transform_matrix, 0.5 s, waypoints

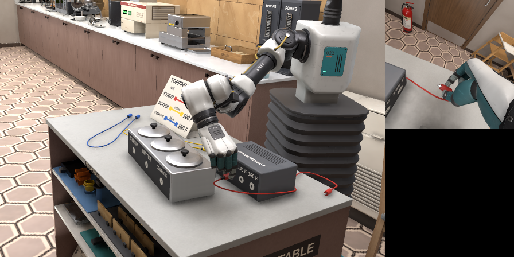R 562 -475 112, -6 19 -98, 95 32 0, 3, tips 16 33 125, 17 56 126, 6 45 63, -10 43 56, -22 42 51. Base. Camera 1598 -714 600, -94 12 -33, 12 99 5
matrix: -0.317 0.946 -0.064 0.562 0.927 0.323 0.192 -0.475 0.202 0.001 -0.979 0.112; gripper: 0.003; thumb: 0.016 0.033 0.125; index: 0.017 0.056 0.126; middle: 0.006 0.045 0.063; ring: -0.010 0.043 0.056; little: -0.022 0.042 0.051
base: 0.000 0.000 0.000

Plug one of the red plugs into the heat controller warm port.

matrix: -0.372 0.925 -0.077 0.561 0.905 0.380 0.189 -0.475 0.204 0.001 -0.979 0.114; gripper: 0.000; thumb: 0.018 0.048 0.121; index: 0.018 0.043 0.121; ring: -0.010 0.042 0.056
